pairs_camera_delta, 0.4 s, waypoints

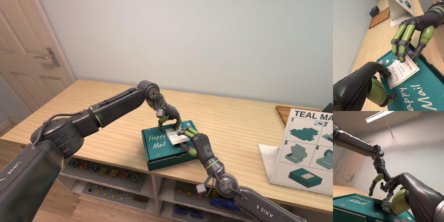R 62 111 597, -63 -14 77, -1 -98 -20, 29, tips 13 23 124, 24 66 125, 6 66 125, -10 40 66, -21 39 59. L 7 79 669, -15 78 61, -93 9 -35, 51, tips 15 -14 124, 24 -80 125, 6 -80 125, -10 -40 66, -22 -39 60. Base. Head 0 41. Camera 1448, 0 -75 -66

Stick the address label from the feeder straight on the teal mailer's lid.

R: position x=+0 y=+1 z=-1 rotation rx=-0.2 ry=-0.1 rz=-0.1 grip=-5 thumb thumb_x=+3 thumb_y=+5 thumb_z=+0 index index_x=+0 index_y=+0 index_z=+0 middle middle_x=+0 middle_y=+1 middle_z=+0 ring ring_x=+0 ring_y=+0 ring_z=-1 little little_x=-1 little_y=+0 little_z=-1 | L: position x=-2 y=+3 z=+3 rotation rx=-0.3 ry=-0.6 rz=+0.3 grip=+2 thumb thumb_x=+0 thumb_y=+0 thumb_z=-1 index index_x=+0 index_y=-1 index_z=+0 middle middle_x=+0 middle_y=-2 middle_z=+1 ring ring_x=+0 ring_y=+0 ring_z=+0 little little_x=+0 little_y=+0 little_z=-1 | base forward=+0 left=+0 turn_left=+0.0 | head pan=+0.1 tilt=+0.0
